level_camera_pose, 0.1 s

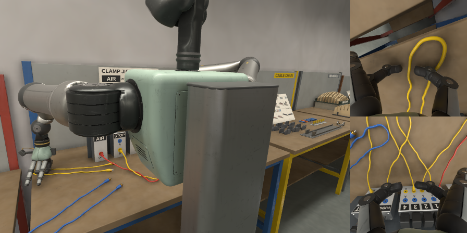R 81 349 1128, -4 100 6, -82 0 -57, 24, tips 0 -22 129, 23 101 130, 0 20 131, -23 101 131. L -595 527 856, 1 100 -10, -14 10 99, 22, tips 0 20 127, 23 -103 129, 0 -20 131, -23 -103 129. Base. Camera 527, 1 25 97, 100 -4 0
R520587532496600506418500443024t500500500i500500500m500500500r500500500 L351632464501600490486510599022t500500500i500500500m500500500r500500500 B500500500

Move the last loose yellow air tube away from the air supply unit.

Ri500502499r500502499 L351632464501599490486510598013t500496502i500499500m500505500
